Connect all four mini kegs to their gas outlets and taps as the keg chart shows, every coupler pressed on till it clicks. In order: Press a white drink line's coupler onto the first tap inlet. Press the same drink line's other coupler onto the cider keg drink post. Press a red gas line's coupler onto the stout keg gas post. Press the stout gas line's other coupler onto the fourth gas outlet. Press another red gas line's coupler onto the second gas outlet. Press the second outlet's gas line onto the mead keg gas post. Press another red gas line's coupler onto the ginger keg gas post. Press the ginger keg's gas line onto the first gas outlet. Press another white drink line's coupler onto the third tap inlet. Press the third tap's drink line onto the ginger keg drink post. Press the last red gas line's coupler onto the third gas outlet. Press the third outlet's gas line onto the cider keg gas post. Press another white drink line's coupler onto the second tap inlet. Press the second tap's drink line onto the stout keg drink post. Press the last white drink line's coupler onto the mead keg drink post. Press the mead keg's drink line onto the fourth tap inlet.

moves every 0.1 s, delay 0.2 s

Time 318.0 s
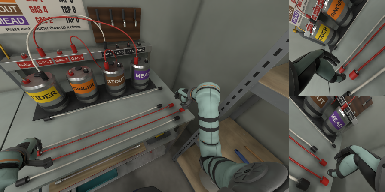C546 R571607337508599513483488598035t513516605i517563605m503563605e576619261 L416613291481598496536503407035t512484604i518437605m503437606e390613218 E483533

hold
hold
hold
hold
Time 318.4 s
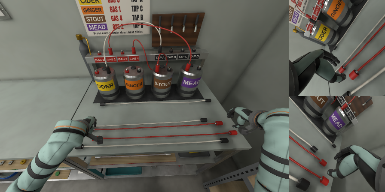C544 R598608313511599511510488599035t513516605i517563605m503563605e583620239 L437613311481598501510503400035t512484604i518437605m503437606e391614248 E499532

hold
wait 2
R501504499498498498500 L495510500499500500500
R506510498497497497500 L495514500499501501500
R511517497496496495500 L494517499498502502500
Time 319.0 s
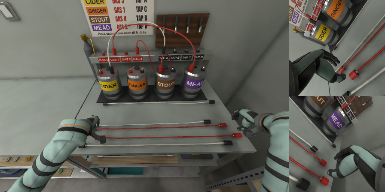C544 R599609312513599510510489599035t513516605i517563605m503563605e583620237 L437614311481598501508502400035t512484604i518437605m503437606e391614248 E500532

R515522496494495493500e506500485 L493520499498503502500
R516523496494495492500 L493521499498503502500
R513522496495495493500 L493520498497502502500e516506511
R509516497496496495500 L494516498498501502500
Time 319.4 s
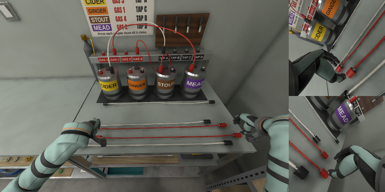C544 R607618310521598504502496600035t513516605i517563605m503563605e584620233 L436620311476597500504501400035t512484604i518437605m503437606e386611246 E500532

R505510498497497496500 L494512499499501501500
R501505499
hold
hold
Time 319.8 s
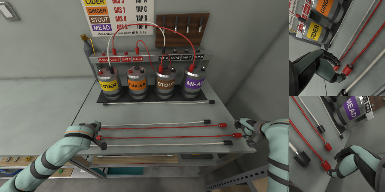C544 R611623310527596501498500600035t513516605i517563605m503563605e584620230 L435623310474597499501499400035t512484604i518437605m503437606e384610246 E500532

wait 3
R497500499 L496505500
hold
hold
R497502500t500502500i500498500m500498500 L496507500t500498500i500502500m500503500
R497506499t500504500m500499500 L497510500t501496500i500503500m500502500
R497510499t500502500m500499500 L497515500t500498500i500502500m500502500
